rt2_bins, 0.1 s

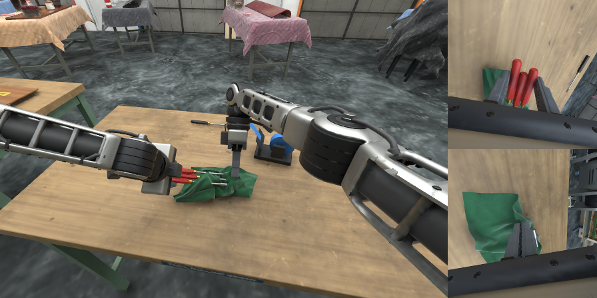R 470 -12 917, -56 3 -83, -83 3 56, 2. L 451 158 919, 53 -2 -85, 84 -6 53, 41. Base. Camera 123 4 1325, 73 3 -68, 5 -100 0

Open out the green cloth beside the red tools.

0 128 128 128 128 128 128 255 128 128 128 128 128 128 175 128 128 128
